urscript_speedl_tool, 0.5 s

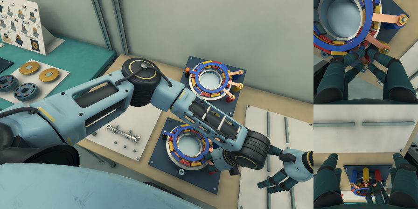R 379 542 98, -24 97 10, -38 0 -92, 112, tips 19 -66 132, 19 66 131, -19 66 131, -19 -66 131. L 211 561 120, -2 100 9, 98 1 19, 3, tips 19 11 130, 19 -9 129, -19 -12 131, -19 12 130. Base. Camera 1528, 0 83 55, 100 0 0

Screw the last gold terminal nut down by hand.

speedl(in_tool([0.000, 0.000, 0.000, 0.00, 0.00, 0.00]), a=5) # right
rq_move(0) # right
set_thumb([0.000, 0.000, 0.000]) # right
set_index([0.000, 0.000, 0.000]) # right
set_middle([0.000, 0.000, 0.000]) # right
set_ring([0.000, 0.000, 0.000]) # right
speedl(in_tool([-0.001, -0.001, -0.005, 0.01, 0.00, -0.10]), a=5) # left
rq_move(206) # left
set_thumb([0.000, 0.017, 0.002]) # left
set_index([0.000, -0.019, 0.004]) # left
set_middle([0.000, -0.025, 0.006]) # left
set_ring([0.000, 0.025, 0.005]) # left
set_base([0.000, 0.000, 0.000])
